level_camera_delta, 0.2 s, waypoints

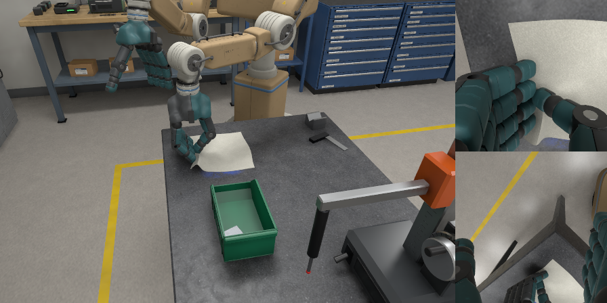R -280 393 939, -10 97 -23, 60 24 77, 156, tips 0 -96 181, 43 93 184, 14 93 184, -14 93 184, -43 93 184. L -106 532 783, -1 100 1, 98 1 17, 0, tips 0 15 179, 43 -4 183, 14 -4 183, -14 -4 183, -43 -4 183. Camera 559, 0 57 82, 100 0 0

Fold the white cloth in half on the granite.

R500500500t500500500 L500502501500500500501t500479489i500509496m500509496r500509496l500509496
